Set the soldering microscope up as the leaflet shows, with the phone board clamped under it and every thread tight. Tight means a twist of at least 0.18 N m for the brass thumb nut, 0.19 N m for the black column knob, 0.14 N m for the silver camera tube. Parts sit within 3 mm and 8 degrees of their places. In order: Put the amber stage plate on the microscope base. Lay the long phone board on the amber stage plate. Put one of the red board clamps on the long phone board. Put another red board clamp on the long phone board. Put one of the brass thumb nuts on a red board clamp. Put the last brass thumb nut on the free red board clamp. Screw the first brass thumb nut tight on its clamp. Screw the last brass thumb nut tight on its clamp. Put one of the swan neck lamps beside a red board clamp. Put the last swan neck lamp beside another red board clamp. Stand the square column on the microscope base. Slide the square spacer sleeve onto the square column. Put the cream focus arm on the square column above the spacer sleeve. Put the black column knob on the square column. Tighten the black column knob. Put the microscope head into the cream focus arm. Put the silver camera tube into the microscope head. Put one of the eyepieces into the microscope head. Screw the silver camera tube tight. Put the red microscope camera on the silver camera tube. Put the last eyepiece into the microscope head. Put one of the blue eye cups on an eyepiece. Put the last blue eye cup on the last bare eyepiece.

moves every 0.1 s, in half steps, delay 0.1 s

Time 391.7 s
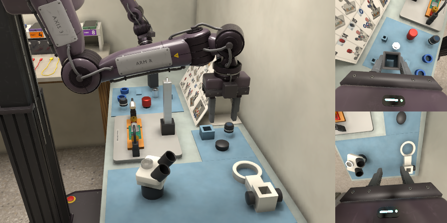C530 R539611424500600500599500512050e450574421 L485638588525581447409500457042e428514609

L502418467500506500500
L504408459499506498500
L506404455497506499500
L507408452498506501500
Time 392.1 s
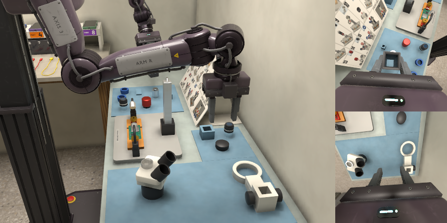C530 R539611424500600500599500512050e450574421 L486621581524581446408500461042e416506611

L509416448500508500500
L511432435500510500500
L514446421500510500500
L515454411498512501500
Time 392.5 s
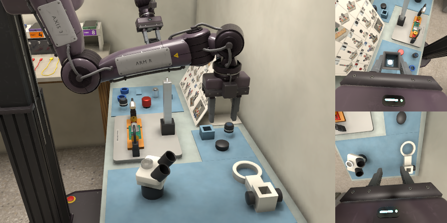C530 R539611424500600500599500512050e450574421 L489604568520581445406500467042e412504611

L514458406498512501500
L514460406500512500500
L514458409500512500500
L514458409499512498500e554496498
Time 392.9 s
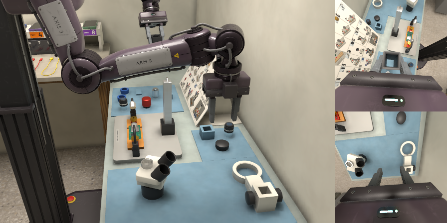C530 R539611424500600500599500512050e450574421 L492595548514581443403500476042e420505611

L514460409499512498500
L514460409500512500500
L515462408500510500500e575494486
Re504506499 L515472415500508500500
